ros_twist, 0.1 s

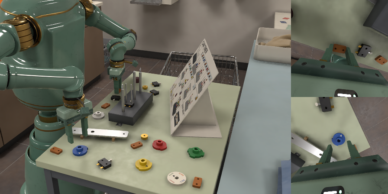R 336 -348 68, 0 0 -100, -44 -90 0, 48. L 287 153 16, -1 0 -100, 10 -99 0, 39. Base. Camera 814 -1149 662, -26 86 -44, 96 29 0

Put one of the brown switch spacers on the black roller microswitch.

right_twist: {linear: {x: 0.000, y: 0.000, z: 0.000}, angular: {x: 0.00, y: 0.00, z: 0.00}}
right_gripper: {position: 0.048}
left_twist: {linear: {x: 0.002, y: -0.003, z: 0.039}, angular: {x: 0.00, y: 0.00, z: 0.00}}
left_gripper: {position: 0.029}
cmd_vel: {linear: {x: 0.000, y: 0.000}, angular: {z: 0.00}}
